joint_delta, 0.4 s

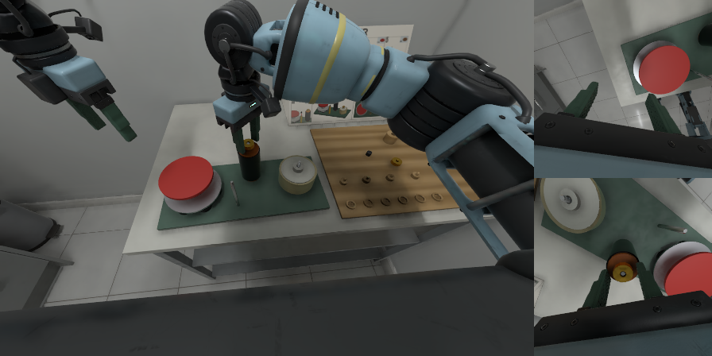R joints 122 7 -80 79 -90 100 24, 527 14 150, -1 0 -100, -74 67 1, 42. L joints 134 50 -84 99 -78 105 -157, 509 274 223, 0 0 -100, -47 -88 0, 76. Torso joints 358. Base. Head -5 54. Camera 203 -6 449, 58 -5 -81, -8 -100 0

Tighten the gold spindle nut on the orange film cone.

R500499500500498502211500 B500500500
